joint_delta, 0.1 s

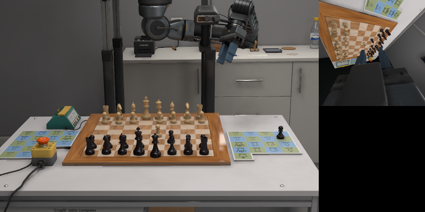R joints -102 80 67 118 -104 -81 -135, 691 279 270, 49 -34 -81, 81 53 27, 38. Torso joints 253. Camera 2553 119 625, -96 -5 -28, -4 100 -2

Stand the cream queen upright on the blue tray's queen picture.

R498484533465540476602500
